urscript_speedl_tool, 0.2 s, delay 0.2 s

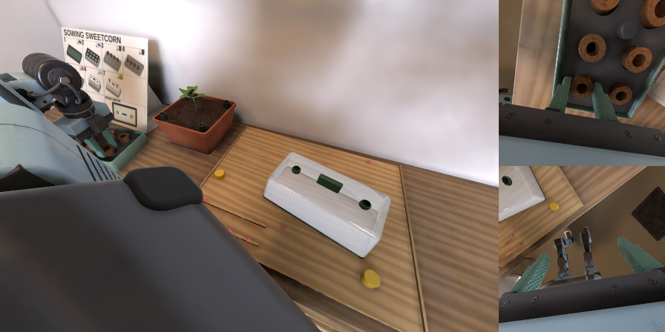R 239 141 -37, 0 100 0, 70 0 -72, 110. L -421 358 398, -6 100 1, 26 0 96, 35. Base. Head 46 48. Camera 412, 0 74 67, 100 0 0

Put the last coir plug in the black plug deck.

speedl(in_tool([0.000, 0.000, 0.000, 0.00, 0.00, 0.00]), a=5) # right
rq_move(0) # right
speedl(in_tool([-0.002, 0.001, -0.008, 0.00, 0.00, 0.00]), a=5) # left
rq_move(185) # left
set_base([0.000, 0.000, 0.00])
set_head([0.00, 0.00])
